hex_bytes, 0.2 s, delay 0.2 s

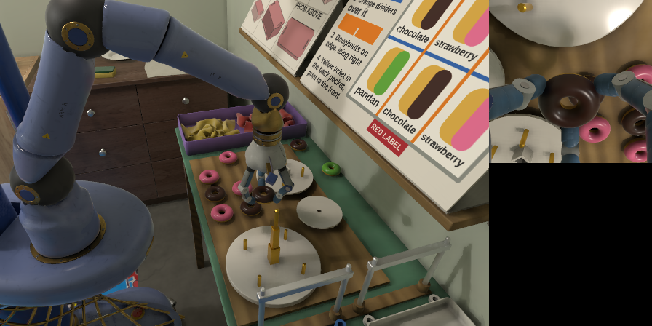R 45 519 590, -1 100 0, -90 -1 44, 49, tips 0 -32 146, 28 15 146, -29 16 146. Base. Camera 619, 0 59 81, 100 0 0

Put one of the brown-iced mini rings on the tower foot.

8D76DD88F8027FB79AC31800800800800800800800800800800800800
